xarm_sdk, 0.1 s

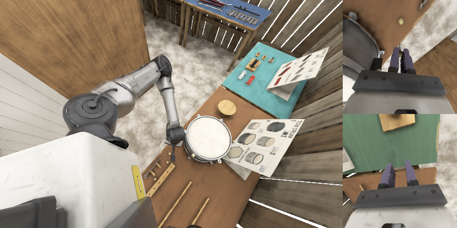R -152 -108 133, -28 -24 -93, -45 89 -9, 27. L 238 196 144, -10 0 -99, -81 58 8, 9. Base. Head 70 64. Camera 181 58 869, 15 41 -90, 94 -35 0
right.set_servo_cartesian([-152.1, -107.9, 133.4, -174.3, -20.6, -155.1])
right.set_gripper_position(244)
left.set_servo_cartesian([238.4, 196.3, 144.2, 175.1, -3.5, -125.2])
left.set_gripper_position(79)
base.move(0.0, 0.0, 0.0)
head.move(69.6, 64.2)

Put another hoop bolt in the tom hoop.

right.set_servo_cartesian([-151.0, -107.6, 133.3, -174.2, -20.6, -155.1])
left.set_servo_cartesian([271.1, 191.8, 193.7, 164.5, -9.5, -115.9])
left.set_gripper_position(0)
base.move(0.0, 0.2, 0.0)
